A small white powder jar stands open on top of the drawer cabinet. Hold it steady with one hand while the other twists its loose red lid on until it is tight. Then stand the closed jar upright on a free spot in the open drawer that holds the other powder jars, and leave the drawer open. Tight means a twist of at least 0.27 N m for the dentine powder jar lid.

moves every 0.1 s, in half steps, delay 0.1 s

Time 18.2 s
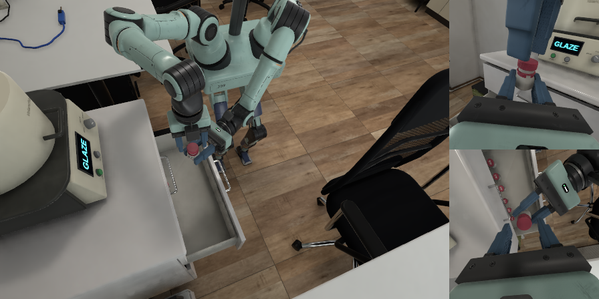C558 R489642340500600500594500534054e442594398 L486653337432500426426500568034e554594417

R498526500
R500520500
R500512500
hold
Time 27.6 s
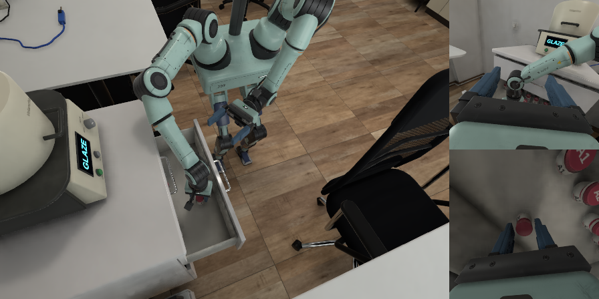C558 R490734337500600500401500512043e456628383 L508653361433500426426500567094e568583421

R500440500500500500507
R500406500
R500384502500500500506e478420515
R500372500
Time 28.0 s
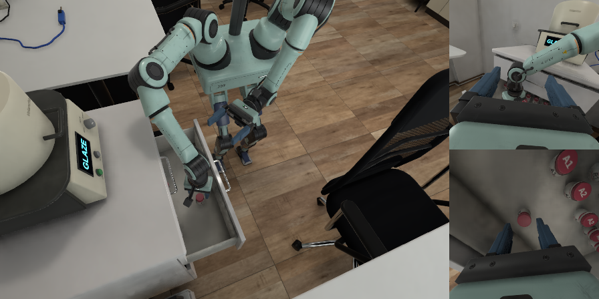C558 R490720337500600500401500512054e453617385 L508653361433500426426500567094e568583421

R500370500500500500506
R500372500
R500378500
R502400500
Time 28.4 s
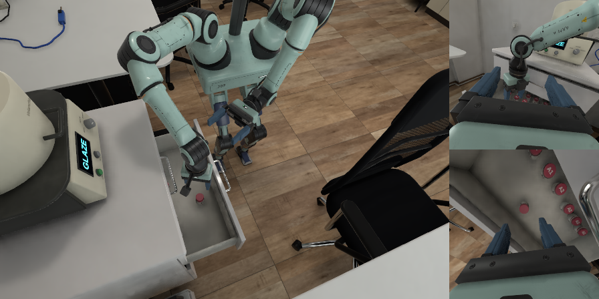C558 R490696337500600499401500512060e451601389 L508653361433500426426500567094e568583421

R500428502502500500500
R500462502
R500484500
hold
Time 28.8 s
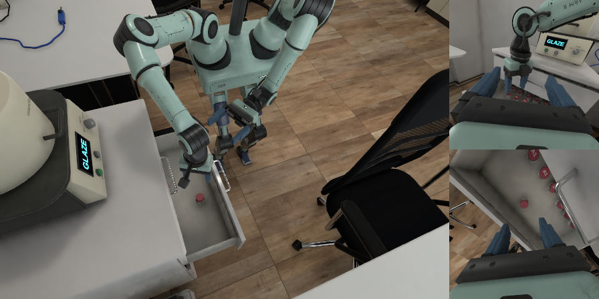C558 R491687337500600500401500512060e451596392 L508653361433500426426500567094e568583421

hold
hold
hold
hold
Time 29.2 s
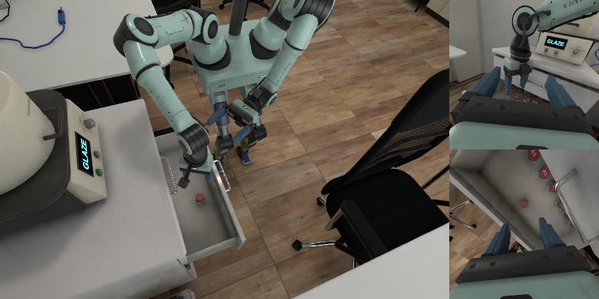C558 R491687337500600500401500512060e451596392 L508653361433500426426500567094e568583421

hold
hold
hold
hold
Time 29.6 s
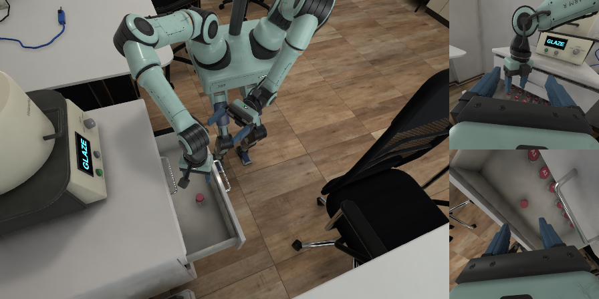C558 R491687337500600500401500512060e451596391 L508653361433500426426500567094e568583421

done
